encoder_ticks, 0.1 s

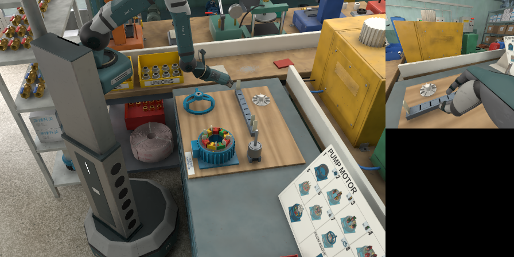R joints 47 51 125 -47 55, 453 -363 178, 64 3 -76, 5 -100 0, 12, tips 15 28 125, 15 65 125, 7 44 74. Torso joints 859. Base. Camera -682 -1039 1113, 58 45 -68, 59 -81 -4
2578,2624,3465,1508,2669,12,15,28,125,15,65,125,7,44,74,859,0,0,2048

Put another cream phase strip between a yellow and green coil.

2648,2678,3390,1524,2663,12,15,28,125,15,66,125,7,44,73,859,0,0,2048
